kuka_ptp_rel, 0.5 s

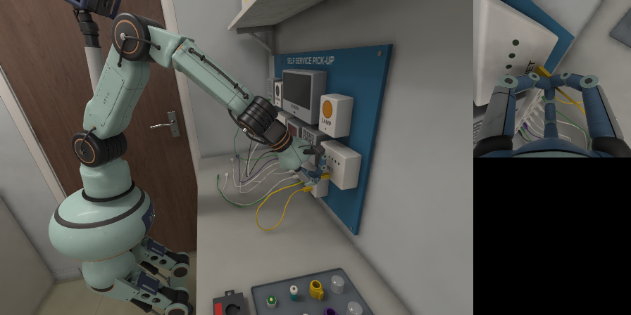R joints 29 27 95 60 24 104, 603 -254 214, 64 -2 -77, -77 2 -64, 1, tips 0 -10 132, 8 -1 136, -7 0 135. Torso joints 255. Base. Camera 318 -742 539, 12 90 -42, 98 -17 -9

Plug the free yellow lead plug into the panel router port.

PTP_REL {A1 -0.04, A2 0.15, A3 -0.20, A4 -0.21, A5 0.01, A6 0.24}
GRIP(13.8)
SET_thumb({thumb_x 0.0, thumb_y -11.3, thumb_z 6.4})
SET_index({index_x 24.3, index_y 13.6, index_z 11.1})
SET_middle({middle_x -24.3, middle_y 13.3, middle_z 10.1})
